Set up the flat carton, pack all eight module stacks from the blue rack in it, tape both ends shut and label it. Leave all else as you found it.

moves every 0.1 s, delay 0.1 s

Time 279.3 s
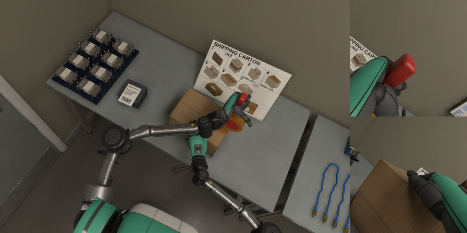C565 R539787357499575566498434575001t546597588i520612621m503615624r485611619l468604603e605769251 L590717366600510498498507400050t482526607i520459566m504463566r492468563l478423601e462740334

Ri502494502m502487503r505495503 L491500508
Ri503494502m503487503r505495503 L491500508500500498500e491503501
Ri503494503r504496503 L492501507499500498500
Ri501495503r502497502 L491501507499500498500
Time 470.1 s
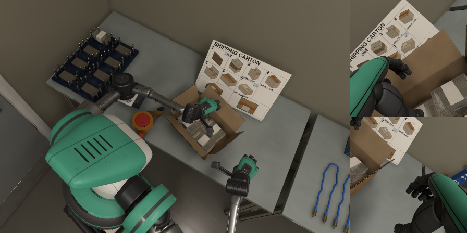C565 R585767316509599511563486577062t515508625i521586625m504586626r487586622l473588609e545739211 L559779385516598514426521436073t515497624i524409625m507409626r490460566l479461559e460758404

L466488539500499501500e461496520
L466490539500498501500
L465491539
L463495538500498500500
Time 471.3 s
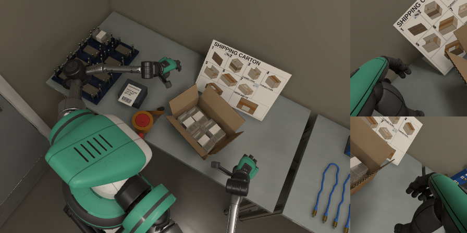C565 R585767316509599511563486577062t515508625i521586625m504586626r487586622l473588609e545739211 L513773433515598515432521430075t515498624i524408625m507408625r490460566l479461560e407756416

L459506534500497500500
L459507534500496500500
L460507534500496500500
L461506535500497500500
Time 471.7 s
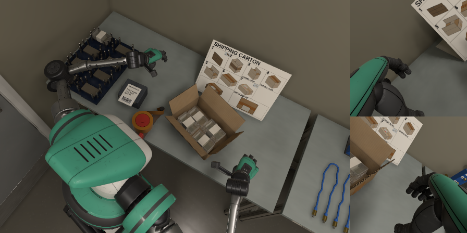C565 R585767316509599511563486577062t515508625i521586625m504586626r487586622l473588609e545739211 L496776447514598516435521427075t515498624i524408625m507408625r490460566l479461560e390753412

L461506535500497500500
L461507535500497500500
L461507535500497500500
L462507534500497500500
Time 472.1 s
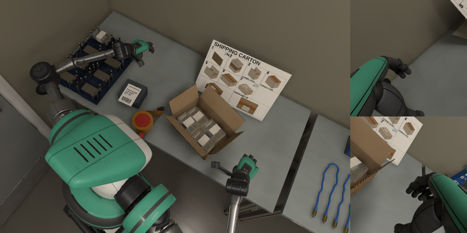C565 R585767316509599511563486577062t515508625i521586625m504586626r487586622l473588609e545739211 L480779462513598516439521424075t515498624i524408625m507408625r490460566l479461560e379749406

L462508533500497500500
L462508532
L463508532500498500500
L464508532500497500500
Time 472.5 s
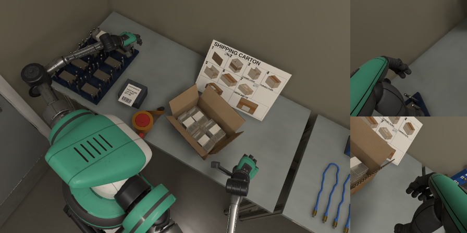C565 R585767316509599511563486577062t515508625i521586625m504586626r487586622l473588609e545739211 L464782476513598516441521422075t515498624i524408625m507408625r490460566l479461560e373745402

L464509532
L464509532500498500500
L464510532501498501500
L464511532501498501500
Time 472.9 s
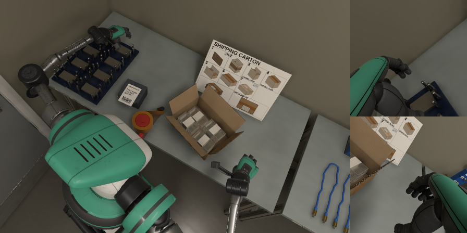C565 R585767316509599511563486577062t515508625i521586625m504586626r487586622l473588609e545739211 L451786487513598516443521420075t515498624i524408625m507408625r490460566l479461560e371745400

L465511531500498500500
L465512531500497500500
L466513530500497500500
L466513530501497500500
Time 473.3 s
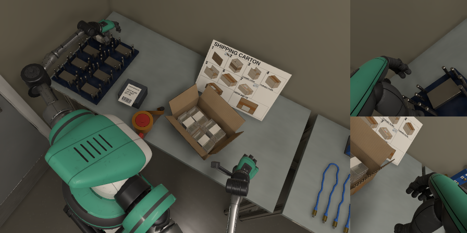C565 R585767316509599511563486577062t515508625i521586625m504586626r487586622l473588609e545739211 L434791502511598517446520418075t515498624i524408625m507408625r490460566l479461560e373747402

L465512530501497500500
L467515528501497500500e517509511
L472519525500496500500
L480522518
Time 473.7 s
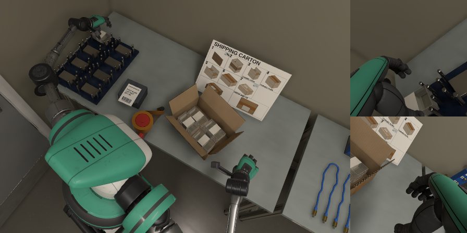C565 R585767316509599511563486577062t515508625i521586625m504586626r487586622l473588609e545739211 L422796513511598517449521417075t515498624i524408625m507408625r490460566l479461560e379751406

L488524509500498501500
L494523503
L497522501
L498520500
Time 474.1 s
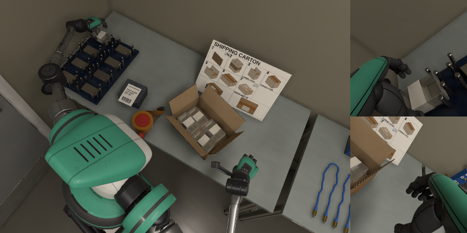C565 R585767317509599511563486577062t515508625i521586625m504586626r487586622l473588609e545739211 L414805520510598517452520415075t515498624i524408625m507408625r490460566l479461560e385755409

L499515501
L500509501
hold
L499500500
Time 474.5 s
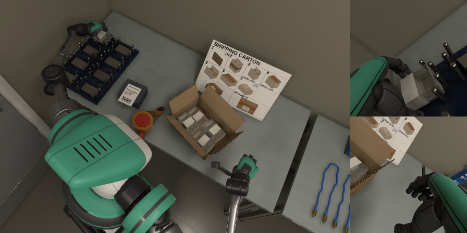C565 R585767316509599511563486577062t515508625i521586625m504586626r487586622l473588609e545739211 L414813520510598518452520415075t515498624i524408625m507408625r490460566l479461560e387758410

hold
hold
Lt500495500i500505500m500505500
hold
